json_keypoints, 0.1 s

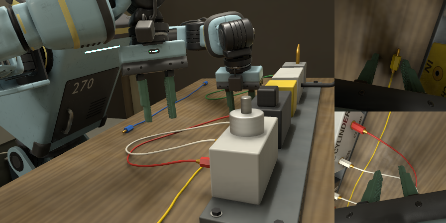R 538 -325 111, 11 -13 -98, -77 -64 0, 32. L 594 21 15, 1 17 -98, 100 0 1, 43. Base. Camera 804 -784 263, -46 84 -27, 89 45 -9
{"right": {"points": [524.8, -308.7, 229.5, 558.4, -307.8, 111.4, 518.3, -341.4, 111.3]}, "left": {"points": [593.7, 0.5, 133.5, 626.1, 21.4, 15.5, 562.7, 21.6, 15.2]}, "base": [0.0, 0.0, 0.000]}

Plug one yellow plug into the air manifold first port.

{"right": {"points": [525.0, -308.5, 229.4, 558.6, -307.6, 111.3, 518.5, -341.2, 111.2]}, "left": {"points": [593.8, 0.3, 133.4, 606.0, 21.2, 15.3, 582.6, 21.1, 15.2]}, "base": [0.2, 0.0, 0.000]}
